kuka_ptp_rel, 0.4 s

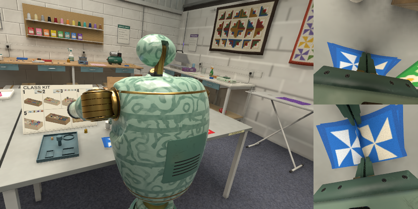R joints 112 -7 -127 114 93 -65 148, 342 24 815, 18 -1 -98, -10 -100 0, 2. L joints 77 9 -84 77 120 -116 -80, 449 14 815, -27 2 -96, -10 -100 0, 2. Torso joints 281. Base. Camera -493 395 1368, 78 -54 -31, -54 -84 10

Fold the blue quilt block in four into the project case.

R: PTP_REL {A1 3.79, A2 1.11, A3 2.41, A4 2.36, A5 3.79, A6 -0.72, A7 -0.87}
R: GRIP(0.2)
L: PTP_REL {A1 3.11, A2 0.68, A3 -0.20, A4 2.58, A5 4.09, A6 -1.77, A7 3.05}
L: GRIP(0.0)
